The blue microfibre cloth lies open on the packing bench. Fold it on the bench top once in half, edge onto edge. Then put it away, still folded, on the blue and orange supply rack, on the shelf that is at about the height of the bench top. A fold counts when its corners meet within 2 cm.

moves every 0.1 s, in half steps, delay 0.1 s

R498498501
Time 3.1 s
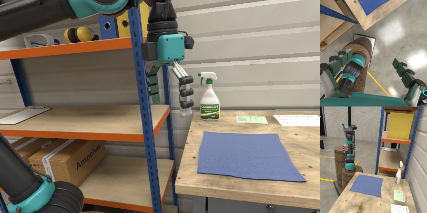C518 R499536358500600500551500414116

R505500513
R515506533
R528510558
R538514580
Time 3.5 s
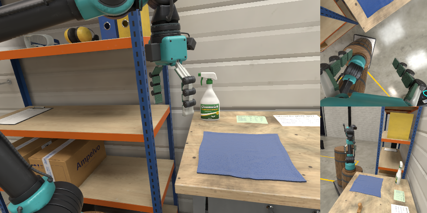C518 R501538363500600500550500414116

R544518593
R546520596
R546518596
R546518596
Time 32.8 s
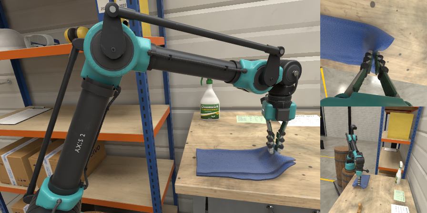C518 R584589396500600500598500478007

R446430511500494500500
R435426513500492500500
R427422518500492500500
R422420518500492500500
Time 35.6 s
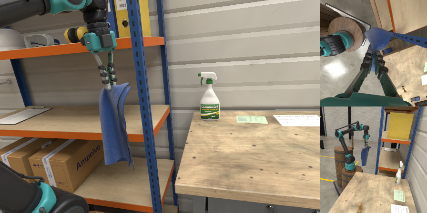C518 R447528413505600506570492571007

R399512549513466495500
R402512554516466495500
R403512556516464495500
R403512556515464494500
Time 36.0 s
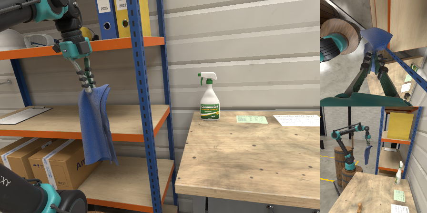C518 R429530422508599515552483583007

R404512555515466494500
R410512552514468496500
R426510544512474497500
R445506533508480498500
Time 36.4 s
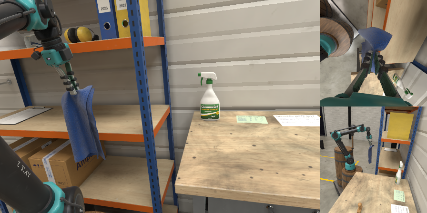C518 R409533433509596526530472591006

R467502519504488500500
hold
hold
hold
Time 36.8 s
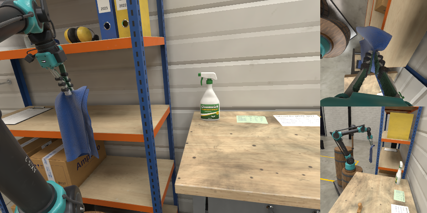C518 R404534436508595529524470592006

hold
hold
hold
hold
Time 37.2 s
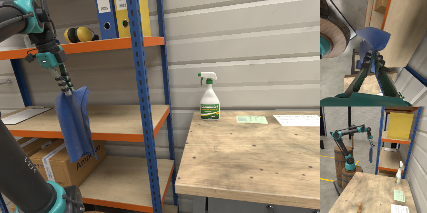C518 R404534436508595529524470592006

hold
hold
hold
hold
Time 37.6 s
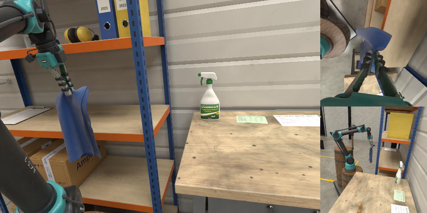C518 R404534436508595529524470592006

hold
hold
hold
hold
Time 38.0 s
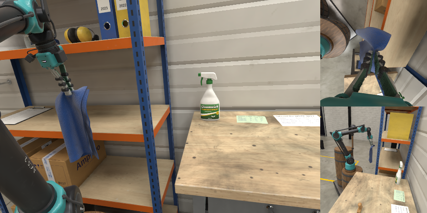C518 R404534436508595529524470592006

hold
hold
hold
hold
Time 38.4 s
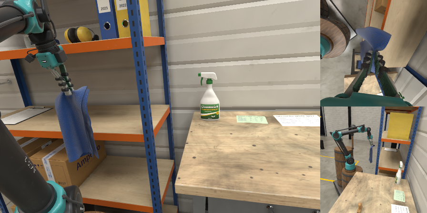C518 R404534436508595529524470592006

hold
hold
hold
hold
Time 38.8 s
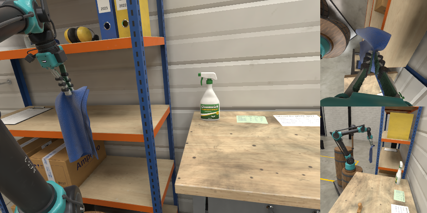C518 R404534436508595529524470592006

hold
hold
hold
hold
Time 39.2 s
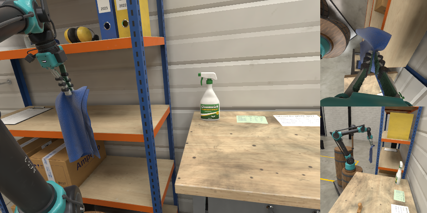C518 R404534436508595529524470592006

hold
hold
hold
hold
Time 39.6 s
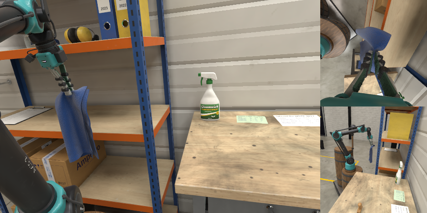C518 R404534436508595529524470592006

hold
R506506522508500498500
R512514544514500496500
R517522564520498495500
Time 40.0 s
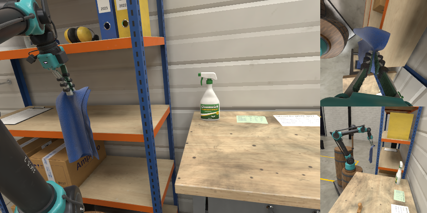C518 R405536441509594534524465591006

R519524575522498494500
R522526580524500493500
R520526581525500492500
R521530578526500494500
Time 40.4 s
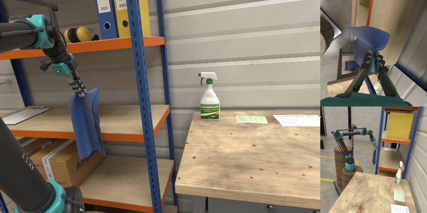C518 R409541456512588546522452585006

R521534578525500495500
R520538577522500494500
R519540575522500494500
R518544573522500494500
